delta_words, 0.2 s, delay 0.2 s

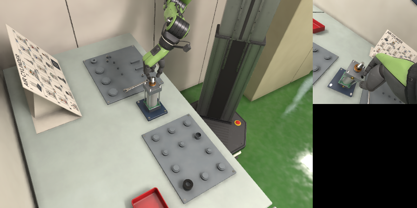R 13 721 750, 3 100 1, -91 3 -41, 9, tips 15 30 125, 15 64 126, 7 43 74, -10 40 66. Base. Camera 881, 2 77 64, 100 -3 0

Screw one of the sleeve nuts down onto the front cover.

R right 2 down 1 near 6 tipaway 1 ccw 5 tipleft 1 close 9t500506500i501494500m499500500r500500500 B500500501
